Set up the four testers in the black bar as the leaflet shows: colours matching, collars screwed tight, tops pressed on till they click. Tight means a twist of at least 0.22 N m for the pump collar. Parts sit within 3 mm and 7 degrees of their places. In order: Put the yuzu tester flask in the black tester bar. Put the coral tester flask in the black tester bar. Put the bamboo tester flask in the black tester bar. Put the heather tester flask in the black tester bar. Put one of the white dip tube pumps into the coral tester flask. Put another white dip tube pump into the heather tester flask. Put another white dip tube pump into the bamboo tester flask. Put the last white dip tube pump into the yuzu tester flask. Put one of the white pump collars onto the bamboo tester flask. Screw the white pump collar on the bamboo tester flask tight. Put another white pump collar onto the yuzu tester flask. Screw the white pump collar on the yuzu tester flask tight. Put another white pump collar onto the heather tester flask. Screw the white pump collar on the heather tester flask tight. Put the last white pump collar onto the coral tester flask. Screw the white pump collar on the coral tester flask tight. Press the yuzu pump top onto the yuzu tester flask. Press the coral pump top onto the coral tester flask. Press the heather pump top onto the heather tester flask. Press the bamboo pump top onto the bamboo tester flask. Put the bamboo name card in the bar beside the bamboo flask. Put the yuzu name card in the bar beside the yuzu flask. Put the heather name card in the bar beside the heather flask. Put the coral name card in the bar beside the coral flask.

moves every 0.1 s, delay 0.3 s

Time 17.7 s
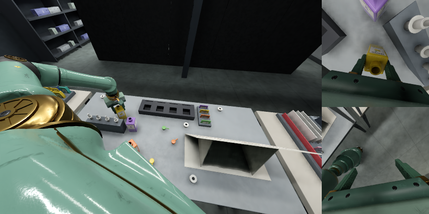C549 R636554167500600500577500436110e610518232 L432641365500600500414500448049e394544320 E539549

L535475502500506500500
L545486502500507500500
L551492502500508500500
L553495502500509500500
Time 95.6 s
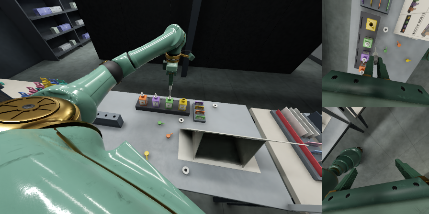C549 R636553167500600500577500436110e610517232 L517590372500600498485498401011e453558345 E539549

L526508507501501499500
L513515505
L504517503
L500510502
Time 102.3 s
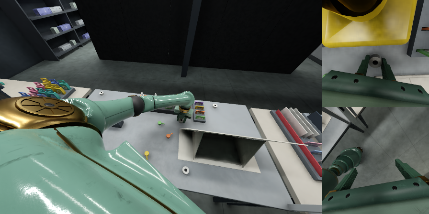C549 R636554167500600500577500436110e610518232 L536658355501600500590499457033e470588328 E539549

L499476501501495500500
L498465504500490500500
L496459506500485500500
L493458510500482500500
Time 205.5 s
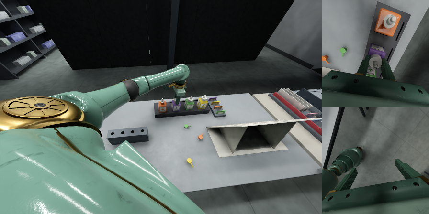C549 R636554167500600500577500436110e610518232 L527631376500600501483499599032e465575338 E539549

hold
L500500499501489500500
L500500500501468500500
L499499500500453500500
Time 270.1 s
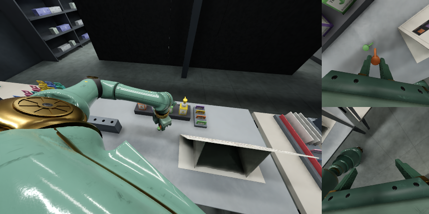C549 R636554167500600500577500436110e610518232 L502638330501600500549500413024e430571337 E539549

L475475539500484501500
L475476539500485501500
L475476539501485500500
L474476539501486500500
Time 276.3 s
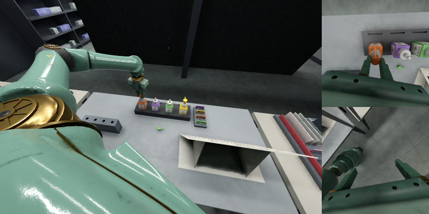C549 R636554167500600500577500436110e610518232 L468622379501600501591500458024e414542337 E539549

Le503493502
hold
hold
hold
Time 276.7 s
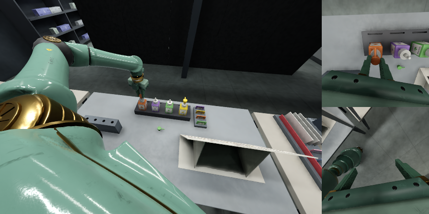C549 R636554167500600500577500436110e610518232 L468621379501600501591500458024e416537338 E539549

hold
L500500499500500500521
hold
hold
hold
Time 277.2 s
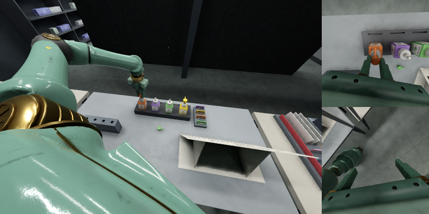C549 R636554167500600500577500436110e610518232 L468621379501600501591500458024e416535338 E539549

L500494500
L500483500
L496476498e488502492
L487476495e481508488
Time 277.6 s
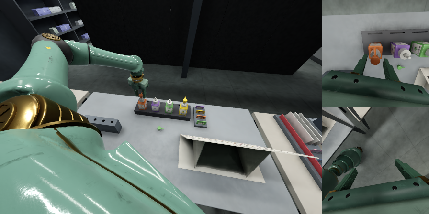C549 R636554167500600500577500436110e610518232 L468621379501600501591500458045e416535338 E539549

L476483492499499500500
L466495489
L459505485
L453510483
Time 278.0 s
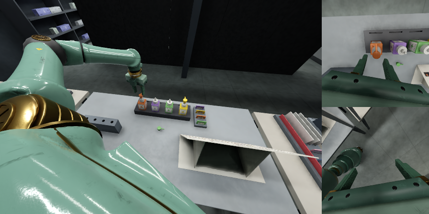C549 R636554167500600500577500436110e610518232 L466612378501600501591500458045e410536335 E539549

L450511482500499500500
L448511481
L448510481e473515460
L449510481499499500500e477516460
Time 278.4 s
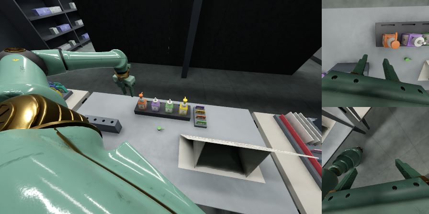C549 R636554167500600500577500436110e610518232 L449613373501600500591499459045e397541324 E539549

L448511481e481514461
L448511481e484512461
L448511481500499501500e487511462
L450511482e491510467
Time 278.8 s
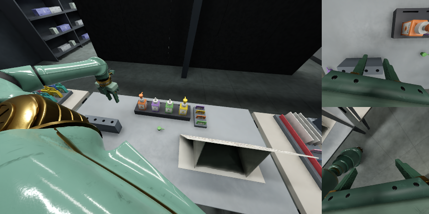C549 R636554167500600500577500436110e610518232 L429617366502600501592499460045e385548306 E539549

L449511482500499500500e493509468
L448511482500499500500e495509470
L449510481500499501500e497509474
L449510481500499501500e499510476
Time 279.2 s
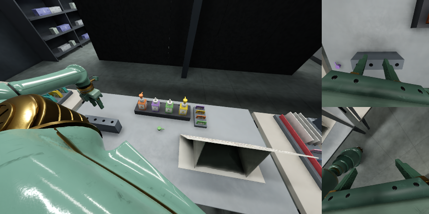C549 R636554167500600500577500436110e610518232 L404623357501600500592499461045e379553290 E539549

L449510482500499500500e500509482
L448511482e501509485
L450511482500499501500e501508490
L452510483e502508493
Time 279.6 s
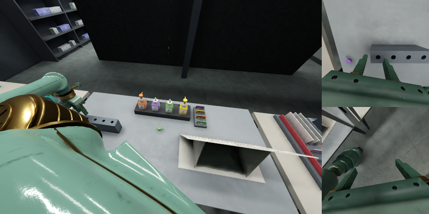C549 R636554167500600500577500436110e610518232 L382627349501600501593499462045e377557278 E539549

L457511485500499501500e503510498
L463515487
L473519491
L486520497
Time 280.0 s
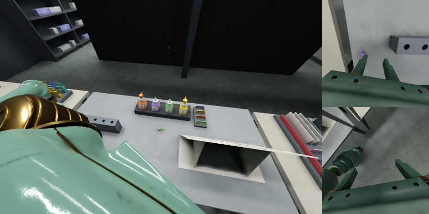C549 R636554167500600500577500436110e610518232 L360632342502600500593499463045e378561273 E539549

L495517499
L499508501
hold
hold
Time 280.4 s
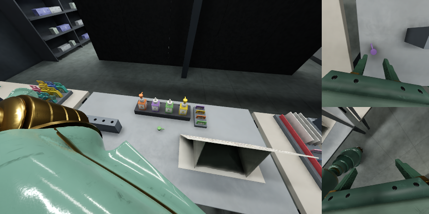C549 R636554167500600500577500436110e610518232 L348640337502600500593498464045e380566275 E539549

hold
L498509500
L497519500500501500500
L498525500
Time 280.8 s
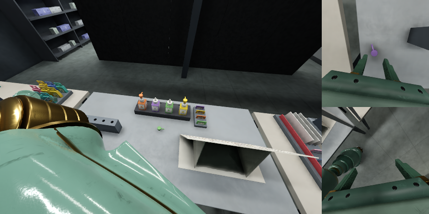C549 R636554167500600500577500436110e610518232 L348642338501600500593499464045e380567276 E539549

L499527500500501500500
L499524499
L500518499
L500509500
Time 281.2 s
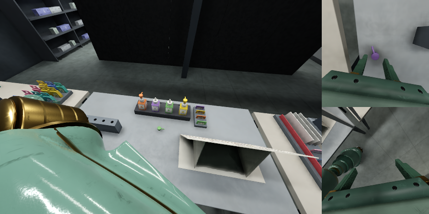C549 R636554167500600500577500436110e610518232 L347649338501600500593499463045e382570279 E539549

L500503500
hold
hold
L500500500500500500460
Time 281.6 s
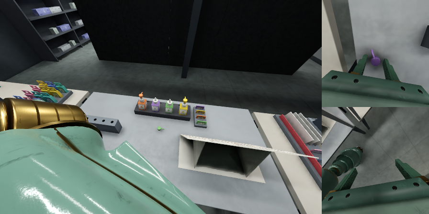C549 R636554167500600500577500436110e610518232 L346657338501600500593499463045e384574282 E539549

L500500500500500500460
L500499500500500500460
hold
L500492499
L501478500
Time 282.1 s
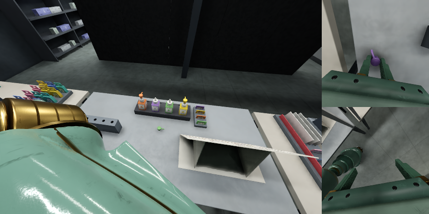C549 R636554167500600500577500436110e610518232 L346657338501600500593499463026e384575282 E539549

L506464502500501500500
L515454504500502499500e489478481
L528453508500503499500e490477483
L542461512500503499500e492478488
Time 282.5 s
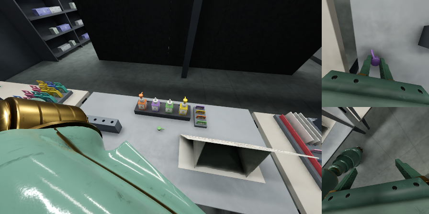C549 R636554167500600500577500436110e610518232 L347653338501600500593499463024e383572280 E539549

L553472515499503499500e495483496
L561481517499503499500e497489506
L564486518500504499500e498490512
L566488518500504499500e499490519
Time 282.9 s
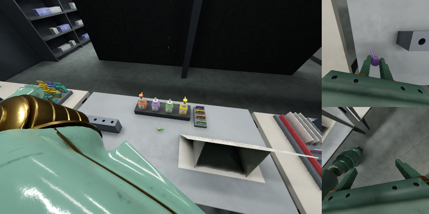C549 R636554167500600500577500436110e610518232 L358634341501600501591500459024e378562273 E539549

L566487519500504499500e500488526
L566487519500504499500e503489534
L566487519500504499500e506489539
L565488518500504499500e509489542
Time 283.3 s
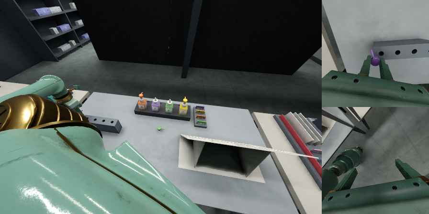C549 R636554167500600500577500436110e610518232 L385627348501600500589500455024e377557277 E539549

L565488518500504499500e514489547
L566487519500504500500e519487551
L565487518500504500500
L564487518500504499500
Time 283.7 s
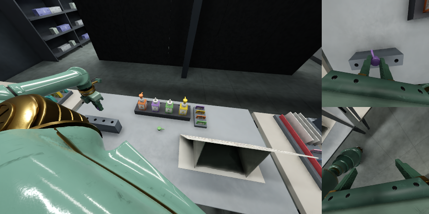C549 R636554167500600500577500436110e610518232 L413622356501600500586499450024e379552292 E539549

L565487518500504499500
L564487518500504499500
L565486519501504499500
L563487519501503499500e549479540
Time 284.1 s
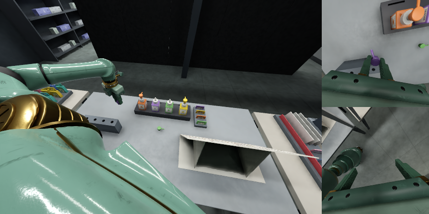C549 R636554167500600500577500436110e610518232 L441617363501600500583499444024e390545315 E539549

L562487518501503500500
L555488516501503500500
L546493513
L536497511500501499500
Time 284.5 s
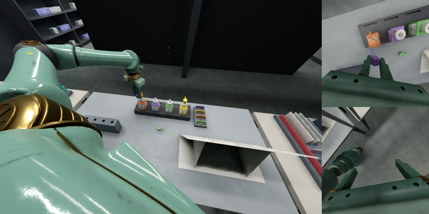C549 R636554167500600500577500436110e610518232 L469611371501600499580499440024e410537334 E539549

L524506507500501499500
L512516504
L504517502
L500509501
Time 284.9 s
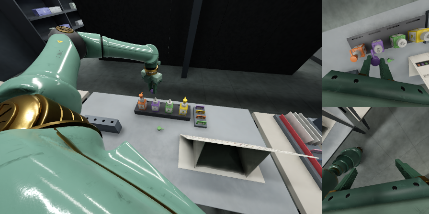C549 R636554167500600500577500436110e610518232 L490609376500600499578499438024e429532343 E539549

hold
hold
hold
L499500499
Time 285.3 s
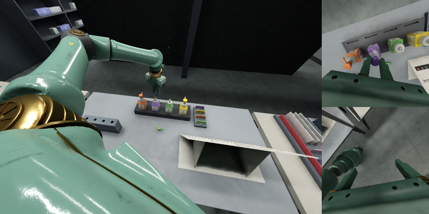C549 R636554167500600500577500436110e610518232 L494614377501600499578499437024e433534345 E539549

L498502498
L498504498
L497505497
L497504497501500500500
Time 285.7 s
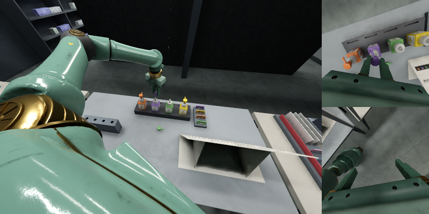C549 R636554167500600500577500436110e610518232 L493614377501600500578499437024e433534345 E539549

L498504497
L498504497
L498504499
L499505500
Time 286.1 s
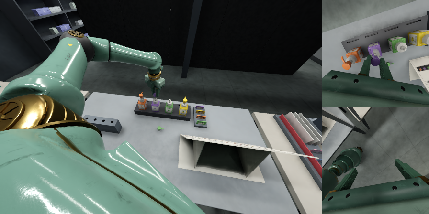C549 R636554167500600500577500436110e610518232 L492616376501600500578499437024e432535344 E539549

L500505500
L500505499
L500506499
L499507500
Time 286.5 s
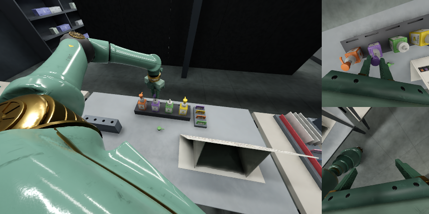C549 R636554167500600500577500436110e610518232 L492618376501600500578499437024e431536344 E539549

L500505500
L500504499
hold
L499503500
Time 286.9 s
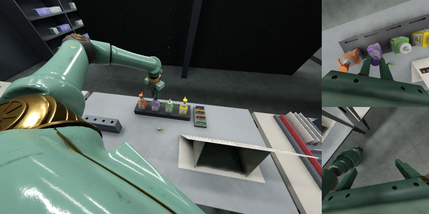C549 R636554167500600500577500436110e610518232 L492621376501600500578499437024e432537345 E539549

hold
hold
L499499499
L499495499
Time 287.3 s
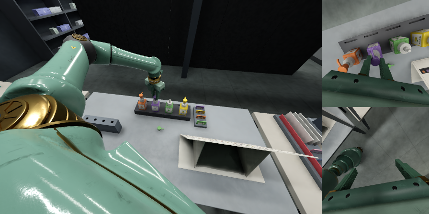C549 R636554167500600500577500436110e610518232 L492621376502600500578499437024e432538345 E539549

L499494500
hold
hold
hold
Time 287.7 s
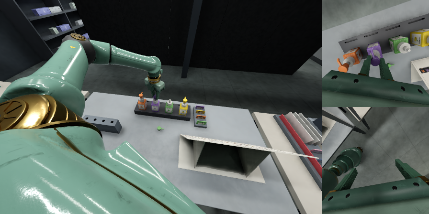C549 R636554167500600500577500436110e610518232 L492621375502600500578499437024e432537344 E539549

L500502500
L499505500
L499504500
hold
hold
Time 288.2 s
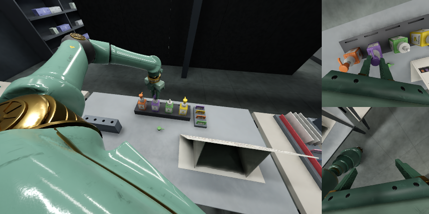C549 R636554167500600500577500436110e610518232 L492620376502600500578499437024e432537344 E539549

L499500500500500501521
hold
hold
hold
